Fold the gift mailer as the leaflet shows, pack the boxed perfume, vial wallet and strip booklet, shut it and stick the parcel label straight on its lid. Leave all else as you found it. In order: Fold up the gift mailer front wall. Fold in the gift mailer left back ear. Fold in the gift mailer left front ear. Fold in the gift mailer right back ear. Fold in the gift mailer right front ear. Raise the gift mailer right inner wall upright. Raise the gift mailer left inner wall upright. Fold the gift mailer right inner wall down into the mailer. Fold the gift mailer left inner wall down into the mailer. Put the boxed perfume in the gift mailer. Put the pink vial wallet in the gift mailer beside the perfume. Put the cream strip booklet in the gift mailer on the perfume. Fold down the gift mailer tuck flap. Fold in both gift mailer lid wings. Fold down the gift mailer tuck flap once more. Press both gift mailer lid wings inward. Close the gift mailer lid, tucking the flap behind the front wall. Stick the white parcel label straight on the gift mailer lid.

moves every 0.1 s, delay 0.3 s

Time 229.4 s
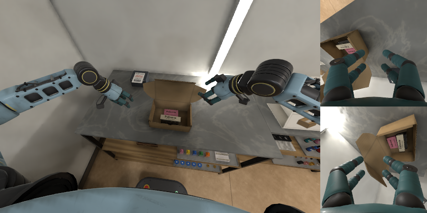C553 R554587337468578554444530423042t519470631i519529631m481529631r481471631e624556254 L457609343540590518419525554036t519527631i519474630m481475630r481525630e384558276 E507553

R523504510493491510500 L504488516509521494500i500499500
R521504511493491510500 L505488517509520494500
R519505513493491510500 L505488517509520494500
R517507515493491510500 L506488518510520494500
R515509518493491509500 L507488518510520493500
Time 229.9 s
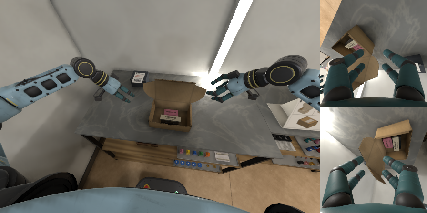C553 R562588340454578543450517415042t519470631i519529631m481529631r481471631e625557251 L459605348551585516438523575041t519529632i519471631m481471631r481529631e385559278 E507553

R510511521494491509500 L510488519510520493500
R505513523494491508500 L512488520509520494500
R499516524494492508500 L515488522509520494500e521504524
R495519524495493506500 L516489524510520494500
R490522520496495505500 L520493526510520494500
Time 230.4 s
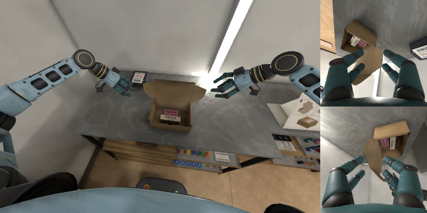C553 R567592348440574529460503408042t519470631i519529631m481529631r481471631e621561258 L462600356561578511462517591042t519529632i519471631m481471631r481529631e389561284 E507553

R486523515e483508522 L525499525509519494500
R483523511499499502500 L530508521508516495500
R481523508 L535517514506511497500
R481523506 L536525508504506498500
R480521505 L534528503
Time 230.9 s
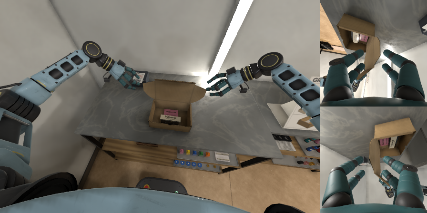C553 R562601355433571520467495406042t519470631i519529631m481529631r481471631e614565268 L471600366570572502490507599042t519529632i519471631m481471631r481529631e400563294 E507553

R485514503 L524522500
R491508501
hold
hold
hold
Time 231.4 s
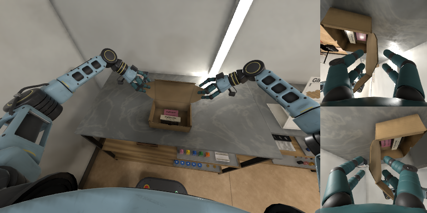C553 R557608357433571520467495406042t519470631i519529631m481529631r481471631e611568271 L481608368570571501494505600042t519529632i519471631m481471631r481529631e408568298 E507553

L500500499
hold
hold
R499499499
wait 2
Rt500505500i500495500m500495500r500505500 Lt500494500i500505500m500505500r500495500
hold
Ri500495500m500495500r500505500 Lt500494500i500505500m500505500r500495500
Rt500504500i500495500m500495500r500505500 Lt500494500i500505500m500505500r500495500
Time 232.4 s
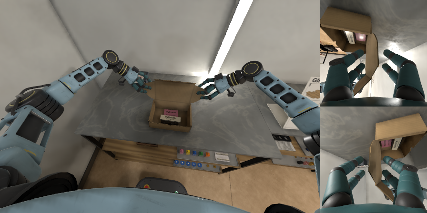C553 R556608357433571520467495406042t519470631i519529631m481528631r481471631e611568271 L482608368570571501494505600041t519529632i519471631m481471631r481529631e408568298 E507553

Rt500504500i500495500m500495500r500505500 Lt500494500i500505500m500505500r500495500
Rt500504500i500495500m500495500r500505500 Lt500494500i500505500m500505500r500495500
Rt500504500i500495500m500495500r500505500 Lt500494500i500505500m500505500r500495500
Rt500504500i500495500m500495500r500505500 Lt500494500i500505500m500505500r500495500
Rt500504500i500495500m500495500r500505500 Lt500494499i500505500m500505500r500495500
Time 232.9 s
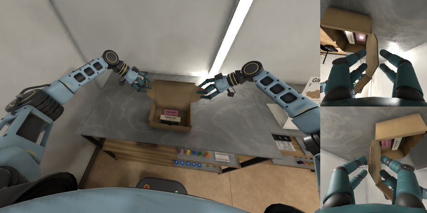C553 R556608357433571520467495406027t519478631i519521631m481521631r481478631e611568271 L482608368570571501494505600024t519519632i519478631m481479631r481521631e408568298 E507553

Rt500504500i500495500m500495500r500505500 Lt500494499i500505500m500505500r500495500
Rt500504500i500495500m500495500r500505500 Lt500494500i500505500m500505500r500495500
Rt500504500i500495500m500495500r500505500 Lt499500500i500505500m500505500r500495500
Rt500504500i500495500m500495500r500505500 Lt500502500i500505500m500505500r500495500
Rt500504500i500495500m500495500r500505500 Li500505500m500505500r500495500
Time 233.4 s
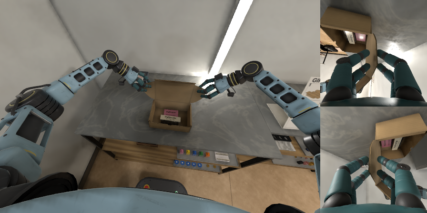C553 R556608357433571520467495406014t519484631i519514631m481514631r481485631e611568271 L482608368570571501494505600009t519510631i519485631m481486631r481514631e408568298 E507553

Rt500504500i500495500m500495500r500505500 Li500505500m500506500r500495500
Rt500499500i500495500m500495500r500505500 Li500505500m500500499r500495500
Rt500501500i500498499m500497499r500501499 Lt500498499i500501499m500502499r500498499
R499499499t500509496i500487493m500485492r500513493 Lt500490496i500512494m500515493r500486493
Rt500518492i500477485m500474484r500525485 Lt500482491i500523485m500527484r500475484
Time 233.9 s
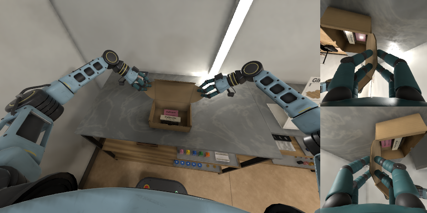C553 R556608357433571520467495406002t519488631i519507631m481508632r481492631e611568271 L482608368570571501494505600003t519512631i519493631m481491632r481508632e408568298 E507553

Rt500522488i500471479m500467477r500532478 Lt500478488i500530479m500533478r500469478
Rm500469478 Lt500480489
Li500528480
Rt500519489
hold
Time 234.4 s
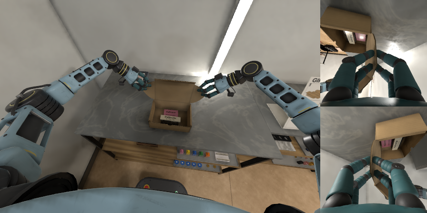C553 R556608357433571520467495406000t519491630i519504629m481506631r481493630e611568271 L482608368570571501494505600000t519508630i519495629m481493630r481506630e408568298 E507553

R501499498500501500500
R500499497500506499500 L500500497500494501500
R500499495500512499500 L500500495500488501500
R499498493500517499500 L499499493500483501500
R499498492500519499500 L499499492501481501500
R499498491500520499500 L499499491501480501500
R499498492501521499500e514492483 L499500492501479501500e481493488
